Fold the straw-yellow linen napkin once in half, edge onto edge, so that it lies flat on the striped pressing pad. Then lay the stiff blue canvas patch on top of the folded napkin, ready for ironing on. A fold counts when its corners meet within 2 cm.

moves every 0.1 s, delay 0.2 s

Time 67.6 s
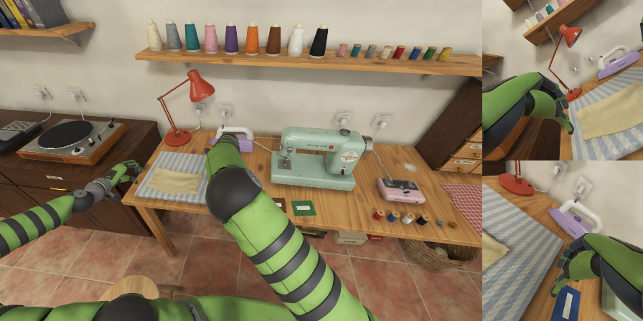C544 R487670409499600493503507600040t515513647i523568644m506569644e497572301 L384663390512580558484560421032t515483647i523436644m506436643e348598256

R534517492501500499500e513494507 L491519464515500497500
R530519493e512498508 L493522468515500497500
R525521494e511500510 L494524471514500497500
R521521496500500499500e512501511 L496526474513500498500
R517520497 L497525478512500498500
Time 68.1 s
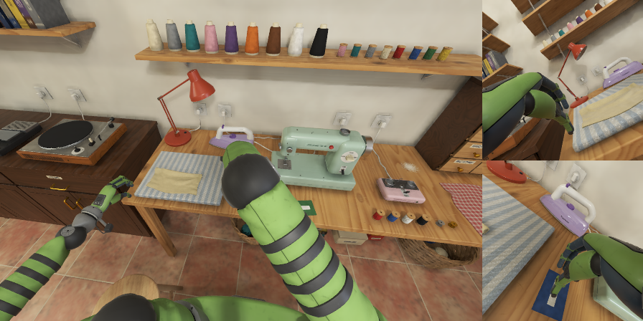C544 R502677406500600494503506600040t515513647i523568644m506569644e505567304 L380669376514565575487576437032t515483647i523436644m506436643e352639227

R512517497500499499500 L498521483509500498500
R508512498 L499516488507500499500
R505509498 L500511492505501499500e519521494
R504507499 L500510493504501499500e506504495
R503506499 L499507495503500499500e497493495
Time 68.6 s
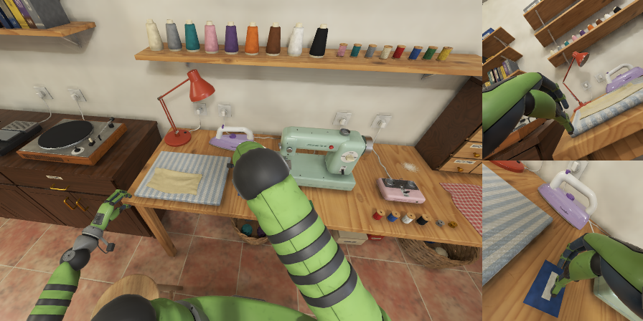C544 R507684405501600494503506600040t515513647i523568644m506569644e510567309 L379678370516553583490585448032t515483647i523436644m506436643e372674216

R502503499 L499504496e497494497
Le498497499
hold
hold
hold
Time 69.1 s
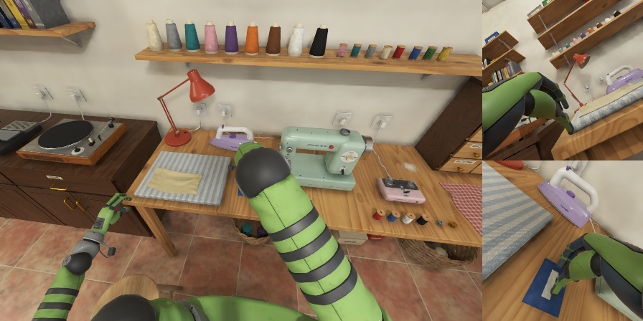C544 R508687405501600494502506600040t515513647i523568644m506569644e511568310 L378680368516550585490587451032t515483647i523436644m506436643e373675214

R500499499
R499501499
R498503500
R498505500
R499505500
R500505499
R501505499
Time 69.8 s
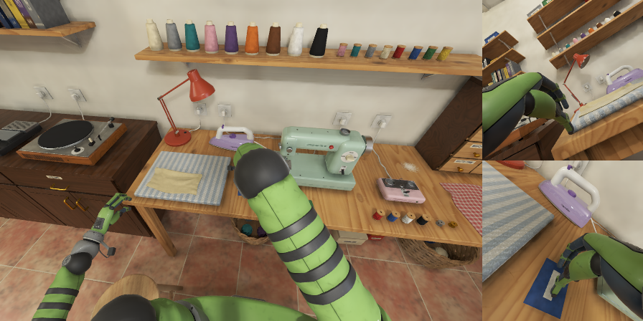C544 R508688405501600494502506600040t515513647i523568644m506569644e510569310 L378680368516550585490587451032t515483647i523436644m506436643e373674214

R501504499
R501504499
R500503499
R500503499
hold
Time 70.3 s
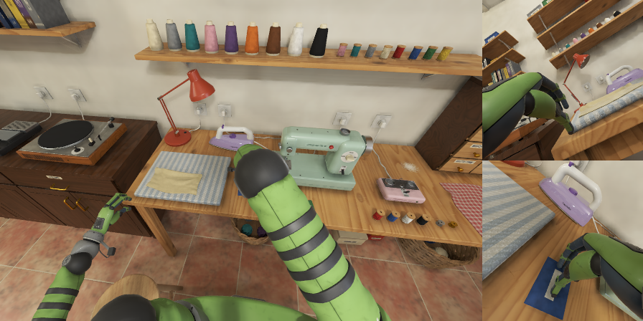C544 R507690405501600494503506600040t515513647i523568644m506569644e510570311 L378680368516550585490587451032t515483647i523436644m506436643e373674214

R501501499
R501501499
R501502499
hold
R501499499
hold
Ri501502501
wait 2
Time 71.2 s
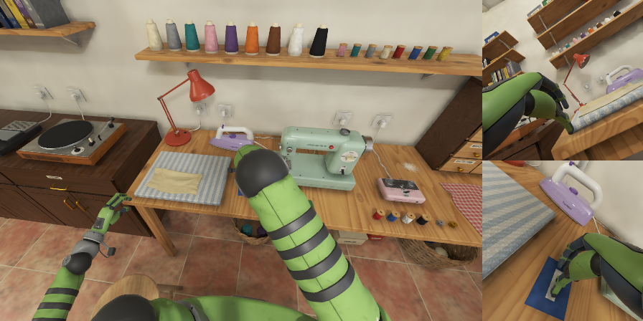C544 R507691405501600494502506600040t515513647i523568644m506568644e510571312 L378680368516550585490587451032t515483647i523436644m506436643e373674215

hold
hold
R500500499
R500501499i500501500
R500502499
hold
Ri500502501
R501501498500500500500
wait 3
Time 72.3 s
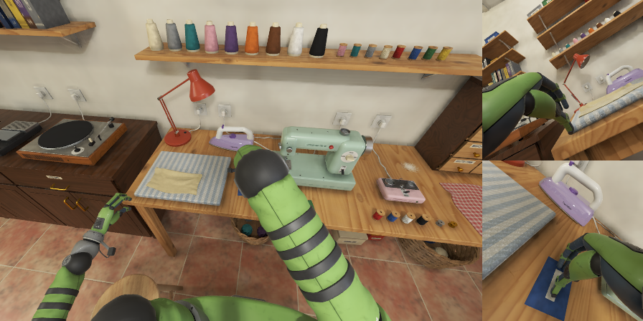C544 R507691405501600494503506600040t515513647i523568643m506568644e510571312 L378680368516550585490587451032t515483647i523436644m506436643e373674215

Ri500503501
R500502497500499500500
R499502494500497500500
R499502492499496500500
R498502491499495500500
R497502490499494500500
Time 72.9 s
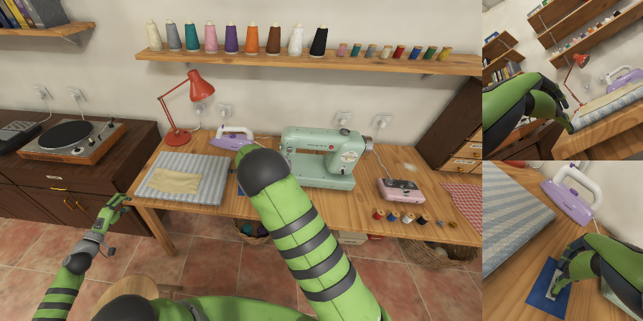C544 R507691405501600495501505600041t515513647i523570644m506568644e511570312 L378680368516550585490587451032t515483647i523436644m506436643e373674215

R497502489499494500500i500499500
R497502488499493500500
R497502488499493500500i500498500
R498502488499493500500i500498500
R497502487499493500500i501497500
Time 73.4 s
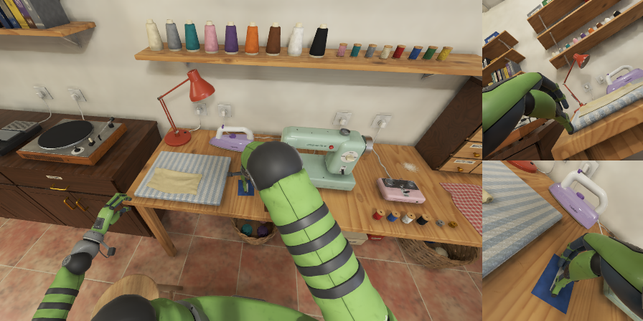C544 R505691401502600495493505600041t515513647i523571644m506568644e516566313 L378680368516550585490587451032t515483647i523436644m506436643e373674215

R497502487499492500500
R497501486499492500500
R496501486499491500500
R496502485499491500500i500499500
R496502486499491500500
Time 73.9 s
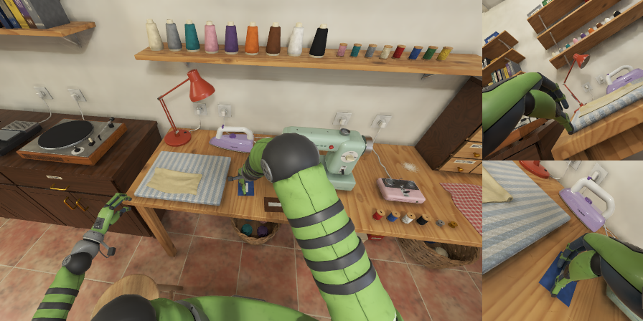C544 R504691397502600496482505598040t515513647i524568644m506568644e523563314 L378680368516550585490587451032t515483647i523436644m506436643e373674215

R496501485499491500500
R496501485499491500500
R496502485499491500500
R497502485499491500500i499500501
R496502484499491500500
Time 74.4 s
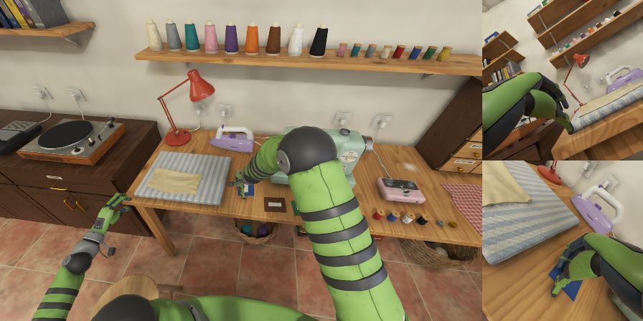C544 R502691392503600496470505595040t515513647i523568644m506568644e530560315 L378680368516550585490587451032t515483647i523436644m506436643e373674215

R496502484499490500500i500501501
R496502483499490500500
R496502484499490500500
R496502484499491500500
R496501485499491500500
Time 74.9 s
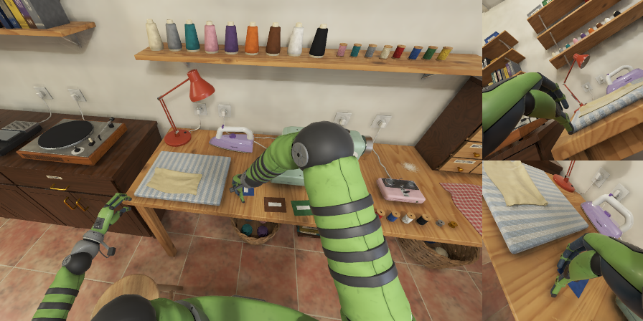C544 R500691387503600496459505591040t515513647i523568644m506568644e538558316 L378680368516550585490587451032t515483647i523436644m506436643e373674215

R497501487499492500500
R498501491i500500499
hold
hold
R501500498
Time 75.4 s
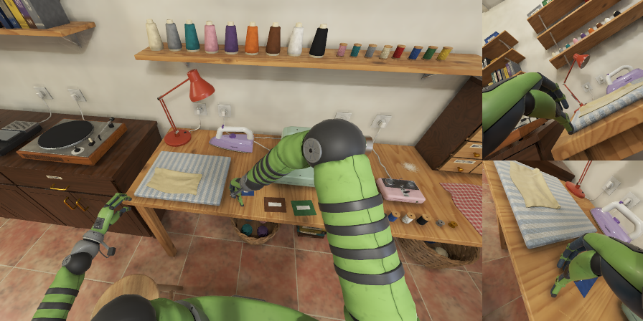C544 R498692381504600496448506585040t515513647i523568644m506568644e543557317 L378680368516550585490587451032t515483647i523436644m506436643e373674215

hold
hold
hold
Ri500501501
hold
hold
hold
Ri501501500
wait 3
R501496500500502500500t500498500i500502501m500501500
R502492501501504500500t500493499i500508501m500507500
R503488503501507501500t500487498i500516500m500513500
R503486505501509501500t500484498i500517500m500516500
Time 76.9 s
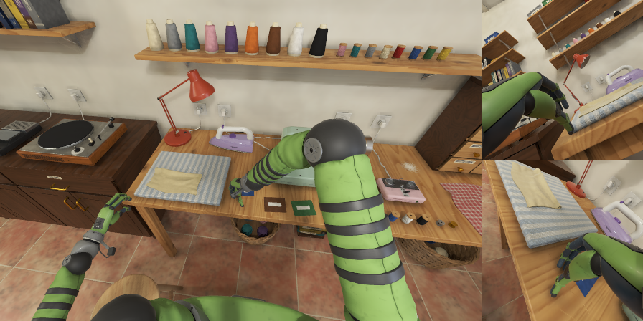C544 R498692381504600495448506585041t515513647i524569644m506569644e543557317 L378680368516550585490587451032t515483647i523436644m506436643e373674215

R505485509501510501500t500482497i500516499m500517500
R505486513501511501500t500483500i500515500m500517500
R508487517501512502500t500491500i500512500m500514500
R509490519501513502500t500494500
R510492522501514502500t500494498
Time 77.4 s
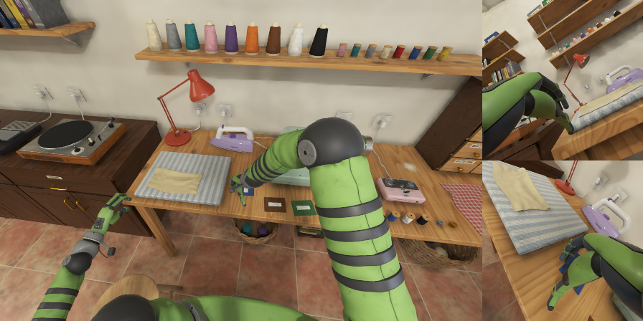C544 R499687384502600496459504591085t515491644i524592644m506591644e538554313 L378680368516550585490587451032t515483647i523436644m506436643e373674215

R510495524502514501500t500495498
R511498524502514501500
R511500523502513501500
R510502520501512502500
R508504517501512502500
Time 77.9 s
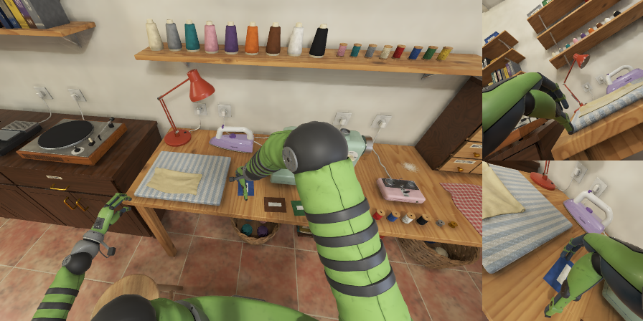C544 R503684393499600498478502597101t515484644i524599644m506600644e531555312 L378680368516550585490587451032t515483647i523436644m506436643e373674215

R506506513501512502500
R505507510501511501500
R504507506501509501500
R502506503501508501500
R502504501
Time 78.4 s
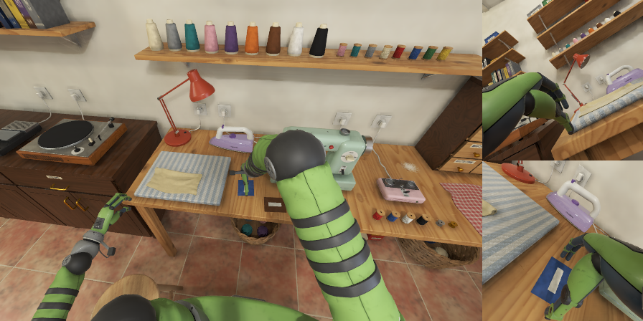C544 R506686401496600499495501600103t515482643i524599644m506600644e524560312 L378680368516550585490587451032t515483647i523436644m506436643e373674214

hold
hold
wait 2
R502501499501500500500
R503503499502501500500
R504505499
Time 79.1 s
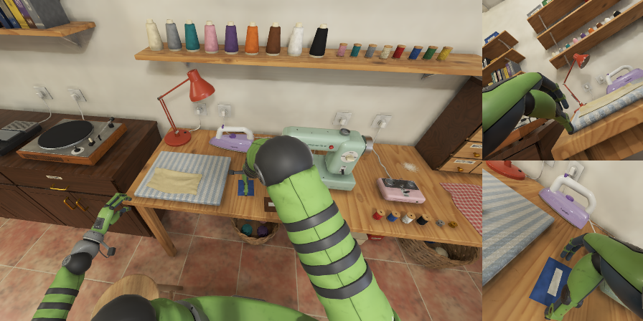C544 R506688402495600500502500600103t515482643i524599644m506600644e520563312 L378680368516550585490587451032t515483647i523436644m506436643e373674214

R503506499
R502506499
R501505499
R501504499
R501503499
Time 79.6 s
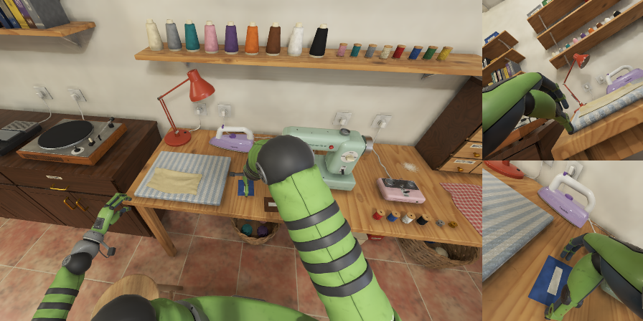C544 R507690402495600502503499600103t515482643i524599644m506600644e521563313 L378680368516550585490587451032t515483647i523436644m506436643e373674214

R501502499
R500502499
hold
R500501499
R501501500
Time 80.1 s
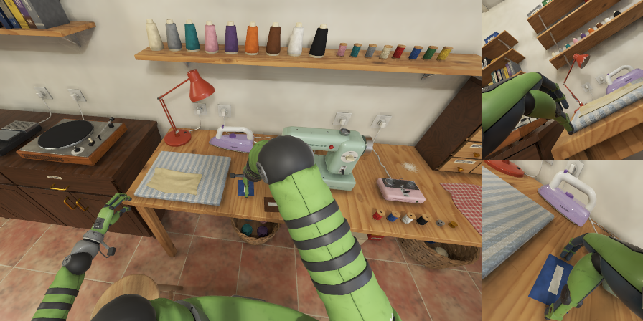C544 R507692402495600502503498600103t515482643i524599644m506600644e521564314 L378680368516550585490587451032t515483647i523436644m506436643e373674214

hold
R501502499
R501499499
Rt500501500m499501500
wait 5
R501500499
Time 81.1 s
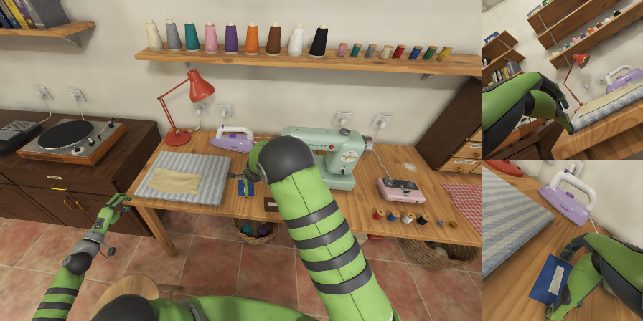C544 R507692402495600502503498600102t515483643i524599644m506600643e521565314 L378680368516550585490587451032t515483647i523436644m506436643e373674215

R501502499m501500500
R501503499
R500504499
hold
Rm500501501
R500503498
hold
R501503498
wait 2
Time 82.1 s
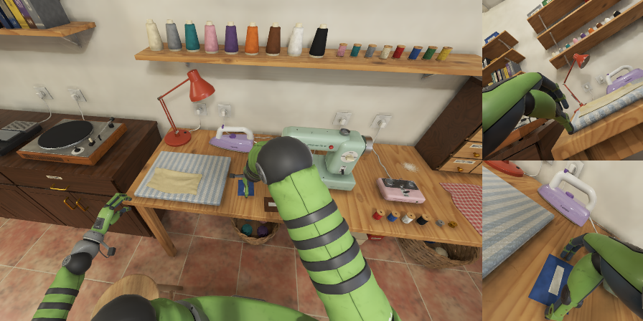C544 R507692403496600502503498600102t515482643i524599644m506599643e521565315 L378680368516550585490587451032t515483647i523436644m506436643e373674215

R500503498500500499500
R500503498500500498500
R499502498500500497500
Rm501501501
Rt501500501
Rm501501501
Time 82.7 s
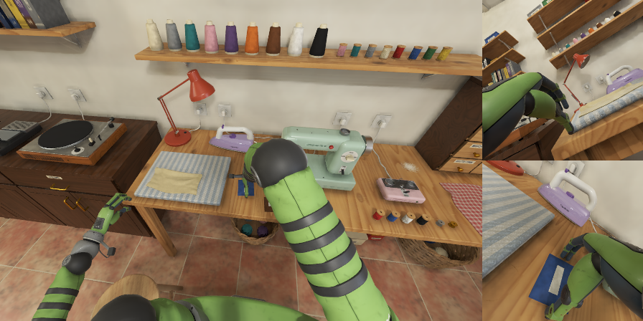C544 R507692402498600502503498600102t515483643i524599644m506599644e518566314 L378680368516550585490587451032t515483647i523436644m506436643e373674215

hold
Rt501500500
Ri499499500
R501503499t500506501i499496500m500498500
Rt500512501i499491500m500494499
Rt500512502
R501502499
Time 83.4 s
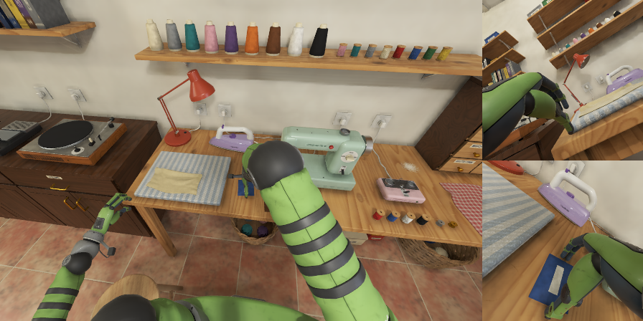C544 R507692402499600502503498600101t515483643i523598644m506599644e517566313 L378680368516550585490587451032t515483647i523436644m506436643e373674215

Rt500508501m500498500
Rt500506501i500499500
Rt500506500i500498500m500498500
Rt500506502
R501502499t500507502i500497500m500497500
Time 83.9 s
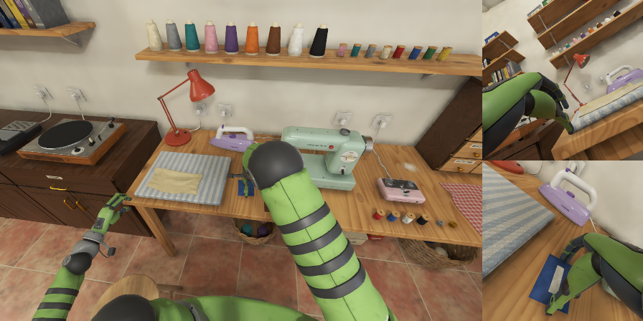C544 R507692402498600501503499600090t515487645i522591644m506593643e517566313 L378680368516550585490587451032t515483647i523436644m506436643e373674215

Rt500508502i500496500
Rt500510501i500496500m500497500
R501502499
hold
hold
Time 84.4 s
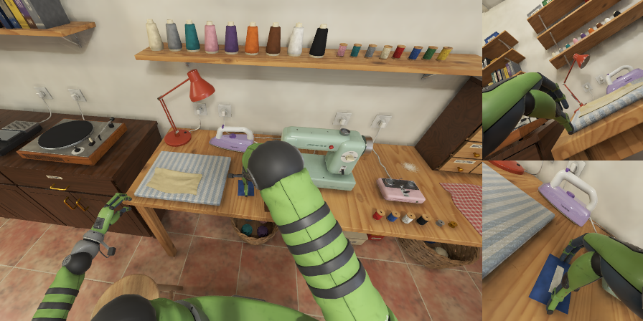C544 R507692402498600501503499600086t515489644i522589644m506591643e517566313 L378680368516550585490587451032t515483647i523436644m506436643e373674215

R501500499
R501499499
R501497499
R501496499
R501495499
R501494499
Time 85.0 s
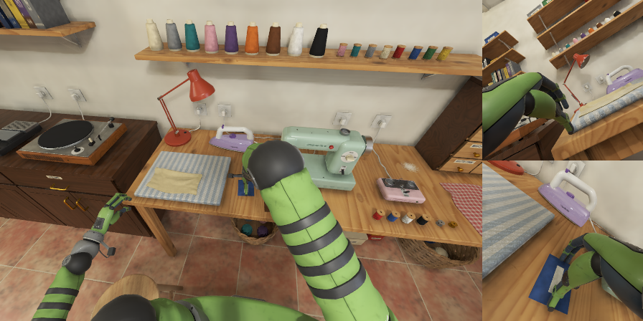C544 R507692402498600502503498600082t515493644i522588644m506591644e517566312 L378680368516550585490587451032t515483647i523436644m506436643e373674215

R501494499
R501493499t500506501i500495500m500495500
R500494499
R501500499t500500499i501496500
Ri501500500m500500501
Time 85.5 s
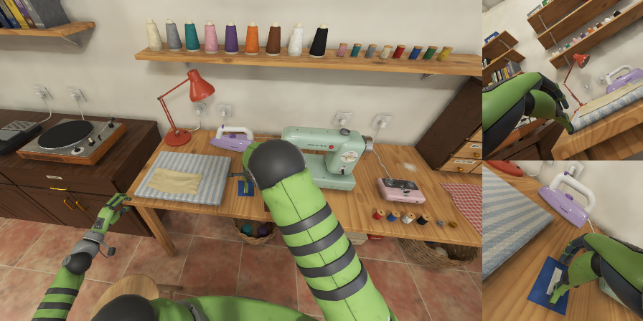C544 R507689402498600502503498600070t515500646i522584644m506586643e517564311 L378680368516550585490587451032t515483647i523436644m506436643e373674214

Rt500501500i500497500m500499500
Rt500507501i500495499m500497499
Rt500509502i499494499m500496499
R500499500t500511502i500493499m500495500
R500497501501500500500t500500499i500498501m500498501
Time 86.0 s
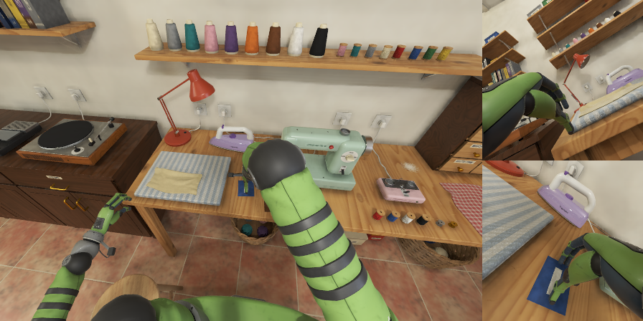C544 R507690402498600502503498600062t515504646i523578644m506583643e517564312 L378680368516550585490587451032t515483647i523436644m506436643e373674214

R500494503502500500500t500503500i501494501m500494501
R501493504504500499500t500507499i500490500m500489500
R501493505504500499500t500510501m500488500
R500495505504500499500t500504500m500489500
R500496506504500499500t500503500i500498500m500495500
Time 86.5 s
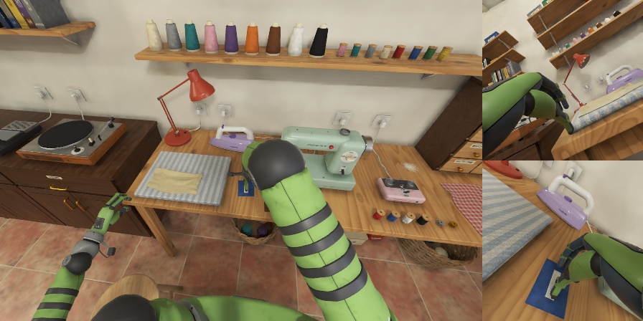C544 R507689403499600504503496600047t515511646i523570644m506575644e516564311 L378680368516550585490587451032t515483647i523436644m506436643e373674214

R500498505504500499500t500503500m500500499
R501500504504500499500t501511501i500495499m500499499
Rt500501500i500500501m500499500
R501500500i500501501
Ri500502501m500499501
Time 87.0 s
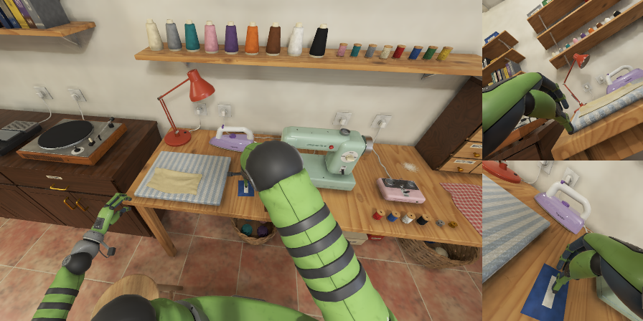C544 R507688406500600510503490599026t515522647i523562643m506565643e516565311 L378680368516550585490587451032t515483647i523436644m506436643e373674214

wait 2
R501500499
R500502500500499501500
R500504500
R500504500
R501504499
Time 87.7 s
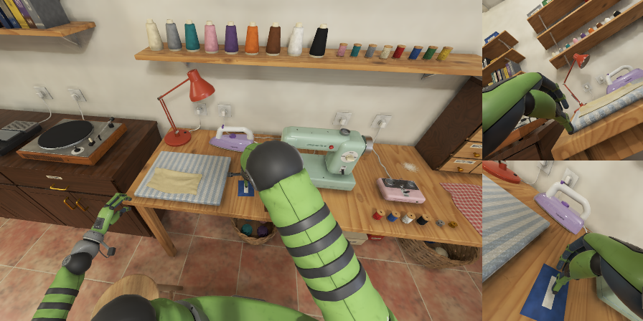C544 R507688406501599511503489599030t515519647i523563644m506564644e516565312 L378680368516550585490587451032t515483647i523436644m506436643e373674215

R501503499
R501502499
R500502499
hold
R500501499
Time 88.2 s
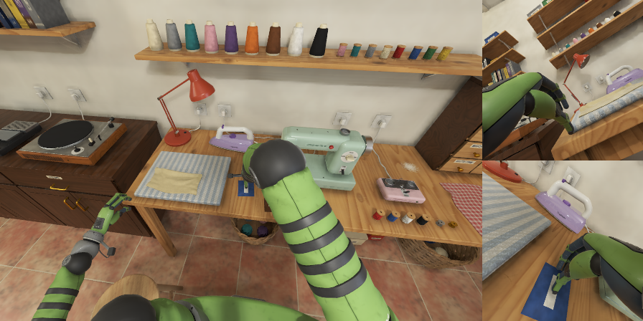C544 R507690406500599510502490599030t515519647i523563644m506564644e518566313 L378680368516550585490587451032t515483647i523436644m506436643e373674214

R500501499
R501502499
hold
R501499499
hold
